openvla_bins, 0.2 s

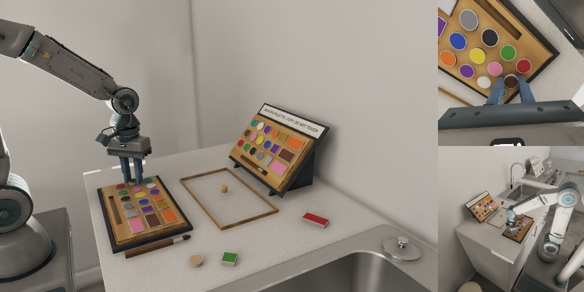R -238 90 925, 4 93 36, -94 -9 34, 27. Base. Camera 447, -4 -93 -36

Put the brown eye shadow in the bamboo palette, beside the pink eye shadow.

128 129 128 128 128 128 57 128 128 128
